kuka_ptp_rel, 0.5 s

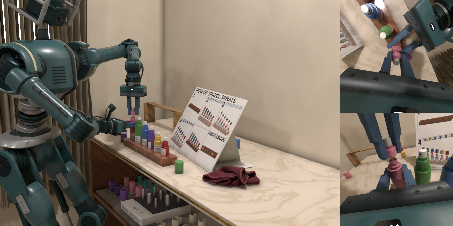R joints 52 -1 -111 100 -43 -55 -81, 309 244 106, 55 83 -8, 83 -55 0, 31. L joints 114 66 -120 137 91 -79 161, 307 243 161, -1 1 -100, -100 -5 1, 22. Torso joints 410. Base. Camera 956 -1338 497, -28 94 -20, 96 29 0

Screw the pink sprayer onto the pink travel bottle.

R: GRIP(0.8)
L: PTP_REL {A1 -2.34, A2 -0.71, A3 -0.93, A4 -0.32, A5 -2.72, A6 1.75, A7 0.80}
L: GRIP(0.0)
